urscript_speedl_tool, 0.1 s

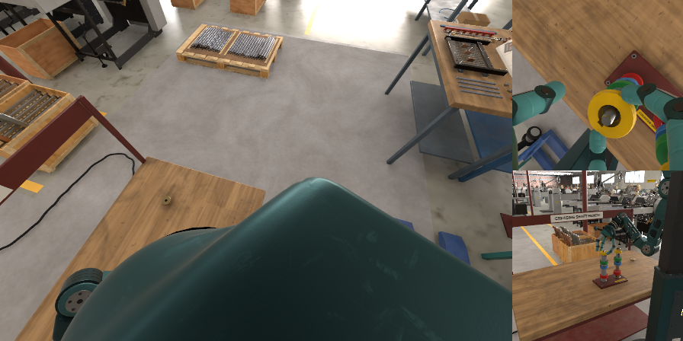R -355 612 -187, -4 91 -41, 13 41 90, 62, tips 0 -46 153, 32 18 154, -31 18 154. Base. Camera 852, 0 87 49, 100 0 0

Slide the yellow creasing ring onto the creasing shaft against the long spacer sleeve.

speedl(in_tool([0.001, 0.003, 0.027, 0.00, 0.00, 0.00]), a=5)
rq_move(173)
set_thumb([0.000, 0.000, 0.000])
set_index([0.000, 0.000, 0.000])
set_middle([0.000, 0.000, 0.000])
set_base([0.000, 0.000, 0.00])
